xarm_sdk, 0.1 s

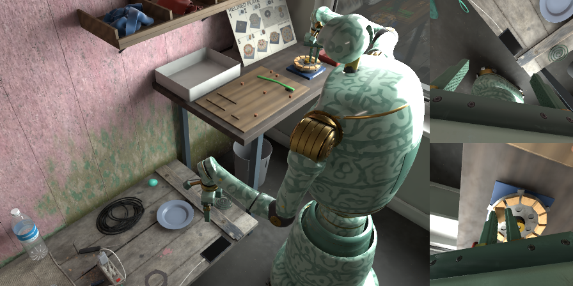R 436 -540 910, -1 0 -100, 93 36 -1, 15. L 422 292 630, 0 0 -100, 47 -88 0, 110. Base. Camera -139 991 1746, 46 -60 -66, -80 -61 0
right.set_servo_cartesian([435.8, -540.1, 909.8, -179.6, -0.3, 111.0])
right.set_gripper_position(112)
left.set_servo_cartesian([421.6, 291.9, 630.3, -180.0, 0.1, 28.0])
left.set_gripper_position(850)
base.move(0.0, 0.0, 0.0)

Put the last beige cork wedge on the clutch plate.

right.set_servo_cartesian([428.2, -581.9, 903.2, -179.5, 0.0, 111.0])
right.set_gripper_position(60)
left.set_servo_cartesian([421.7, 291.9, 630.2, -179.9, 0.1, 28.0])
